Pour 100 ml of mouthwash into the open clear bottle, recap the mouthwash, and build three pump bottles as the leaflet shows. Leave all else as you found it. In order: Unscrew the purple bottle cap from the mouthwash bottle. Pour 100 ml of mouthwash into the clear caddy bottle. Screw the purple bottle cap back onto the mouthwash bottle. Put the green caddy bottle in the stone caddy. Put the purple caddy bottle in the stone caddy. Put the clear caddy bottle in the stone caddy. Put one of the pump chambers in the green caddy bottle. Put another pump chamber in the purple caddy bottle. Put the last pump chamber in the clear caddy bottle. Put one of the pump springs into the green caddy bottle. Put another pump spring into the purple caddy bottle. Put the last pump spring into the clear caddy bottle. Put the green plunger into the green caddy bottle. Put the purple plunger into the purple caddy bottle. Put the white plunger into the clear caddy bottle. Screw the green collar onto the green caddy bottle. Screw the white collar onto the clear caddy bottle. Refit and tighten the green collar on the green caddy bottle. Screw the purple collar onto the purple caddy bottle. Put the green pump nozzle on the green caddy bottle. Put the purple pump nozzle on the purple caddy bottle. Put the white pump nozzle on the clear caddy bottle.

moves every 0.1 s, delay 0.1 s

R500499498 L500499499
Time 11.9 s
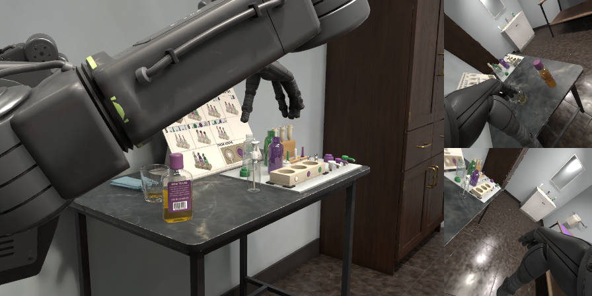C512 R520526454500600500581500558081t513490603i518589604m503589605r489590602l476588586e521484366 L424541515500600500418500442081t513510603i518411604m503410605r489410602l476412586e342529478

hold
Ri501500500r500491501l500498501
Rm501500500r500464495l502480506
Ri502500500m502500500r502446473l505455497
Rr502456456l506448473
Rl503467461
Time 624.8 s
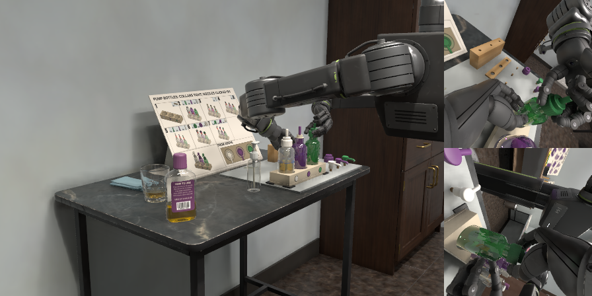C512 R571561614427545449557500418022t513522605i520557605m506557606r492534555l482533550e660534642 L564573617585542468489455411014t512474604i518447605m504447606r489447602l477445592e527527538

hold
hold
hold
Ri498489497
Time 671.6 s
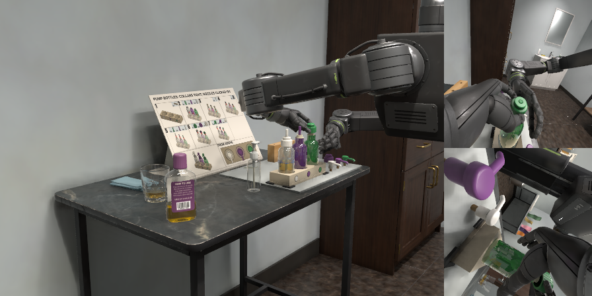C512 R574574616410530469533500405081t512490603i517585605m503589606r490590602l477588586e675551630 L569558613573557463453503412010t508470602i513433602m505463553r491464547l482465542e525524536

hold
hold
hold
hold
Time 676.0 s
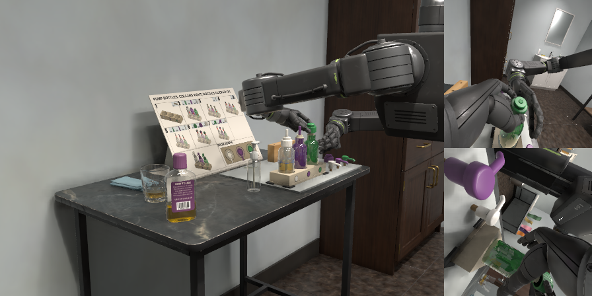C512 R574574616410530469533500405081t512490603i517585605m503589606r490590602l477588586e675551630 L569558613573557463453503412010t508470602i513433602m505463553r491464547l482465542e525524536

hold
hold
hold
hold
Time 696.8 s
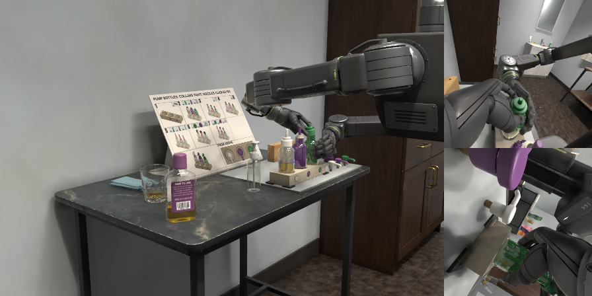C512 R570579614410530469533500405045t512510605i517567605m503567605r490567602l477574592e671554628 L568561613561560448439492421011t509471603i514433602m505463553r491464547l482465542e532521545

hold
Rt501504500
hold
hold
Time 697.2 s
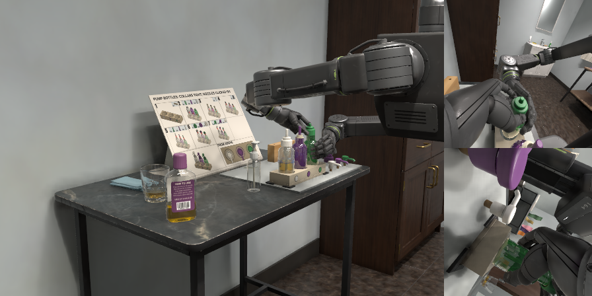C512 R570579614410530469533500405045t512510605i517567605m503567605r490567602l477574592e671554628 L568561613561560448439492421011t510471603i514433602m505463553r491464547l482465542e532521545

hold
hold
L502498498500500501500t507464478
L503498498501500503500
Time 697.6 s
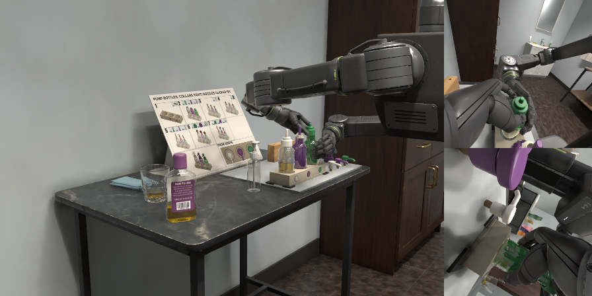C512 R570579614410530469533500405045t512510605i517567605m503567605r490567602l477574592e671554628 L568560613561560448439492421011t510471603i514433602m505463553r491464547l482465542e532521545

L503498498501500504500
L502499499501500504500
L502500499501500503500
L502501499
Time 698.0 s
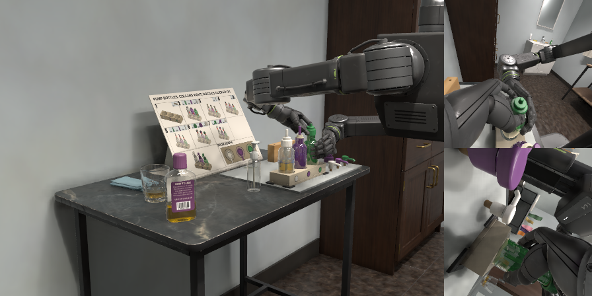C512 R570579614410530469533500405045t512510605i517567605m503567605r490567602l477574592e671554628 L569560613558563448440490421011t508471603i514433602m505463553r491464547l482465542e531519545

L502501498
hold
L501501499
L499500500
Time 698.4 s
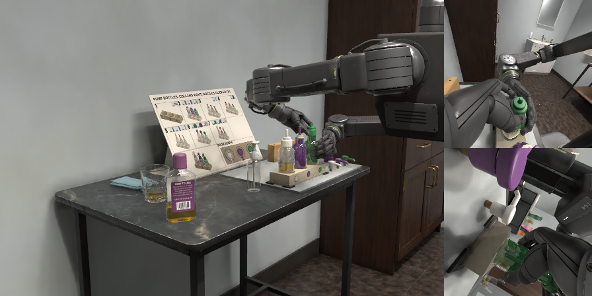C512 R570579614410530469533500405045t512510605i517567605m503567605r490567602l477574592e671554628 L569561613557564449440490421011t509471603i514433602m505463553r491464547l482465542e531519545

L498500500
L497500499
L497500498
L497500496
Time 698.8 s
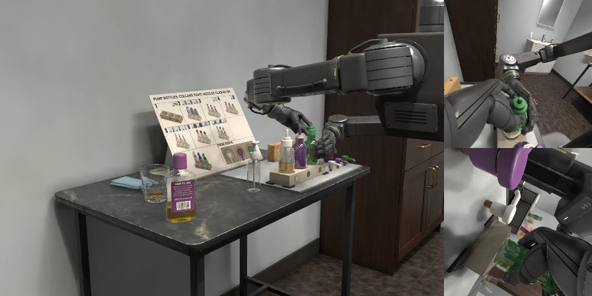C512 R570579614410530469533500405045t513510605i517567605m503567605r490567602l477574592e671554628 L569561613558564449440490421011t509471603i514433602m505463553r491464547l482465542e532520545

L499500495
L501500494
L502500495
L503500497
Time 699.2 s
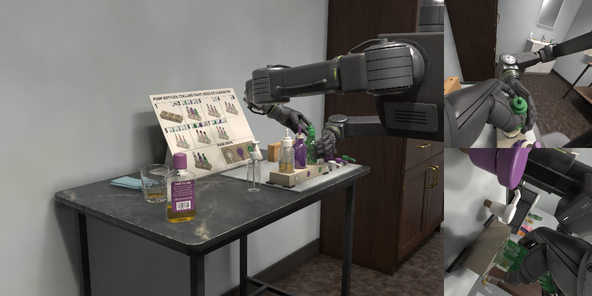C512 R570579614410530469533500405045t512510605i517567605m503567605r490567602l477574592e671554628 L569561612558564449440491421011t509471603i514433602m505463553r491464547l482465542e531520544

L504500499
L503500501
L501500500
L499501499
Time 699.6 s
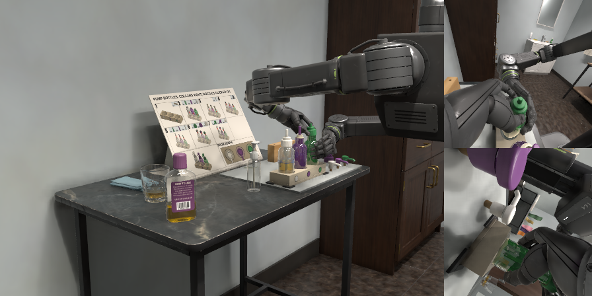C512 R570579614410530469533500405045t512510605i517567605m503567605r490567602l477574592e671554628 L569561613558564449440490421011t509471603i514433602m505463553r491464547l482465542e531520545

hold
L499502498
hold
hold
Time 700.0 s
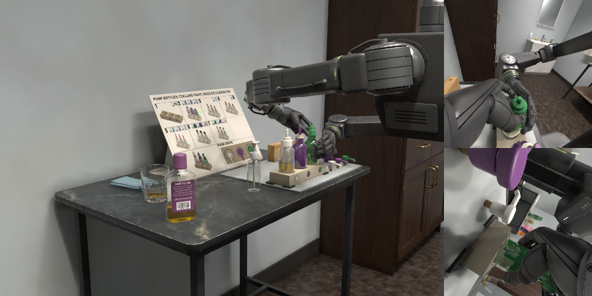C512 R570579614410530469533500405045t512510605i517567605m503567605r490567602l477574592e671554628 L569561613558564449440491421011t509471603i514433602m505463553r491464547l482465542e531520545

hold
hold
hold
hold
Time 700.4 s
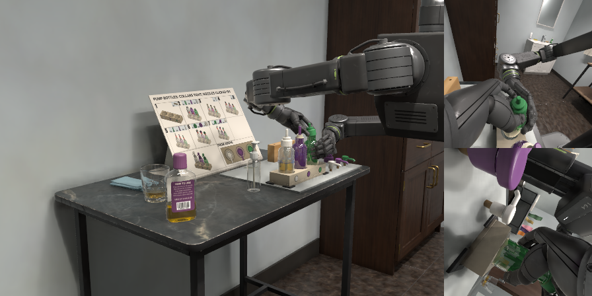C512 R570579614410530469533500405045t512510605i517567605m503567605r490567602l477574592e671554628 L569561613558564449440491421011t509471603i514433602m505463553r491464547l482465542e531520545

hold
hold
hold
hold
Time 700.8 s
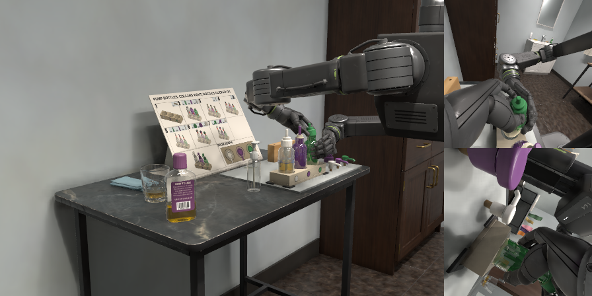C512 R570579614410530469533500405045t512510605i517567605m503567605r490567602l477574592e671554628 L569561613558564449440491421011t509471603i514433602m505463553r491464547l482465542e531520545

hold
hold
hold
hold
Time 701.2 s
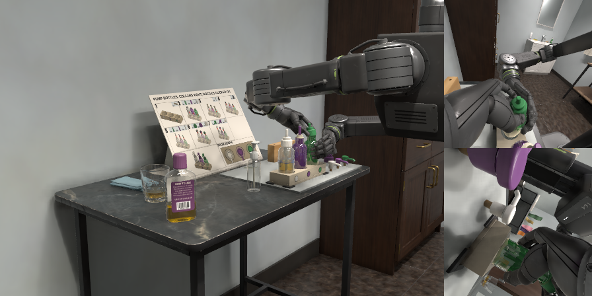C512 R570579614410530469533500405045t512510605i517567605m503567605r490567602l477574592e671554628 L569561613558564449440491421011t509471603i514433602m505463553r491464547l482465542e531520545

hold
hold
hold
hold
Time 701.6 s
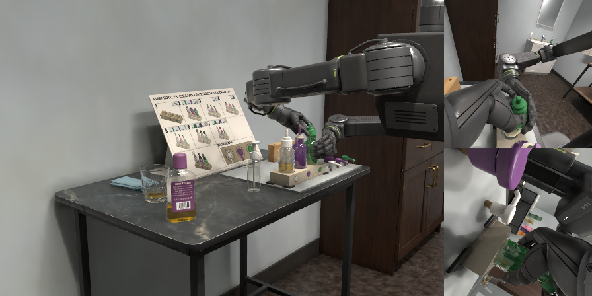C512 R570579614410530469533500405045t512510605i517567605m503567605r490567602l477574592e671554628 L569561613558564449440491421011t509471603i514433602m505463553r491464547l482465542e531520545

hold
hold
hold
hold
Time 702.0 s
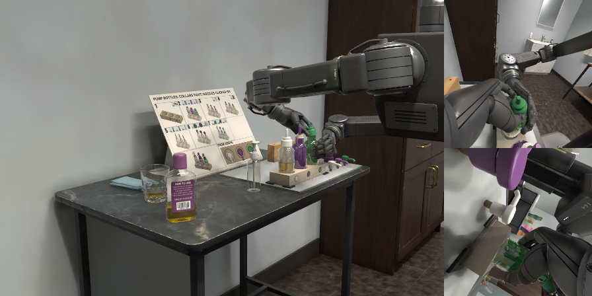C512 R570579614410530469533500405045t512510605i517567605m503567605r490567602l477574592e671554628 L569561613558564449440491421011t509471603i514433602m505463553r491464547l482465542e531520545

hold
hold
hold
hold
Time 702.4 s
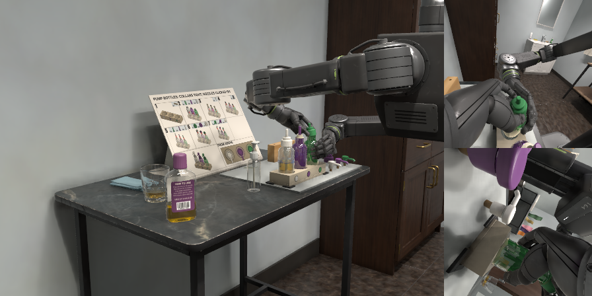C512 R570579614410530469533500405045t512510605i517567605m503567605r490567602l477574592e671554628 L569561613558564449440491421011t509471603i514433602m505463553r491464547l482465542e531520545

hold
hold
hold
hold
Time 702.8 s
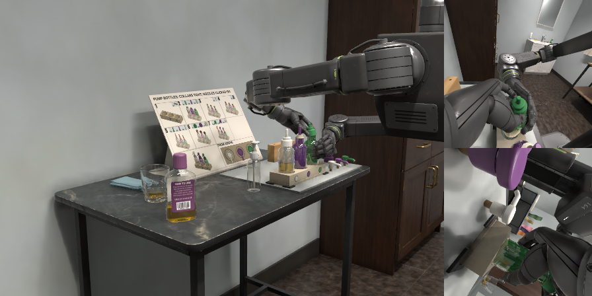C512 R570579614410530469533500405045t512510605i517567605m503567605r490567602l477574592e671554628 L569561613558564449440491421011t509471603i514433602m505463553r491464547l482465542e531520545

hold
hold
hold
hold
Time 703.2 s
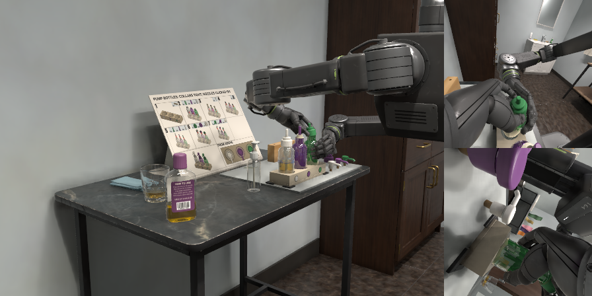C512 R570579614410530469533500405045t512510605i517567605m503567605r490567602l477574592e671554628 L569561613558564449440491421011t509471603i514433602m505463553r491464547l482465542e531520545

hold
hold
hold
hold
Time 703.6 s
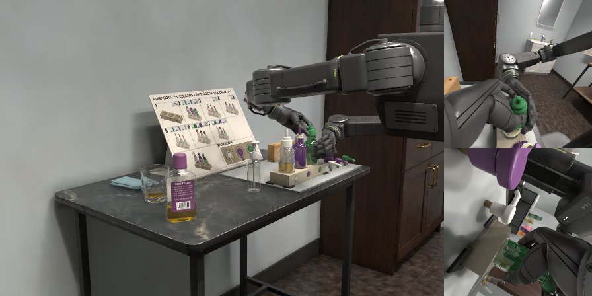C512 R570579614410530469533500405045t512510605i517567605m503567605r490567602l477574592e671554628 L569561613558564449440491421011t509471603i514433602m505463553r491464547l482465542e531520545

hold
hold
hold
hold
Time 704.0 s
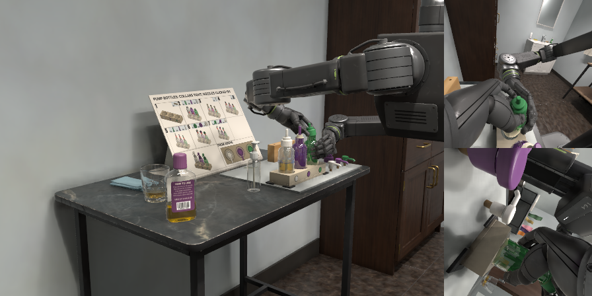C512 R570579614410530469533500405045t512510605i517567605m503567605r490567602l477574592e671554628 L569561613558564449440491421011t509471603i514433602m505463553r491464547l482465542e531520545

hold
hold
hold
hold
